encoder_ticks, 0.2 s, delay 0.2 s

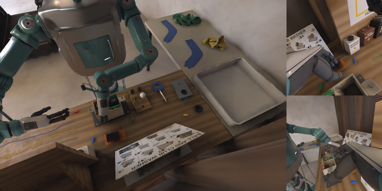R joints 61 53 -49 71 132 -94 -23, 430 -260 292, -65 49 -58, 56 83 7, 80, tips 15 -1 124, 21 94 125, 4 94 125. L joints 71 7 -82 92 37 -75 88, 479 -94 169, -10 -28 -96, -99 5 9, 32, tips 15 -23 124, 21 -70 125, 4 -70 125. Torso joints 367. Base. Camera 831 3 863, -47 21 -86, 40 92 0
2745,2647,1490,2852,3551,979,1791,80,15,-1,124,21,94,125,4,94,125,2856,2132,1113,3091,2467,1191,3044,32,15,-23,124,21,-70,125,4,-70,125,367,0,0,2048

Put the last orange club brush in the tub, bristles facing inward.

2744,2648,1490,2854,3552,979,1791,80,15,0,124,21,95,125,4,95,125,2858,2094,1109,2844,2492,1393,2864,68,15,-3,124,21,-90,125,4,-89,125,368,0,0,2048
